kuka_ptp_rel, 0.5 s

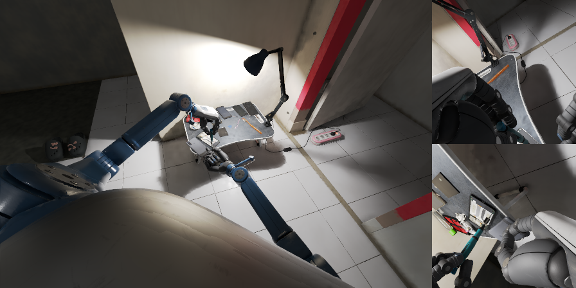R joints 24 -2 -57 67 85 -18 110, 653 373 364, 31 87 38, 13 35 -93, 0, tips 46 111 135, 41 156 173, 7 57 91, -14 54 83, -31 53 78. L joints 18 43 -15 92 64 -63 -26, 735 402 386, 3 -5 -100, -81 58 -5, 4, tips 22 -55 177, 34 -80 178, 9 -81 177, -14 -61 79, -32 -60 72. Torso joints 5. Camera 123 39 1115, 57 30 -76, 47 -88 0

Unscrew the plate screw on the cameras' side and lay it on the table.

L: PTP_REL {A1 -5.08, A2 -5.29, A3 3.15, A4 9.10, A5 -28.78, A6 -3.07, A7 36.51}
L: GRIP(0.0)
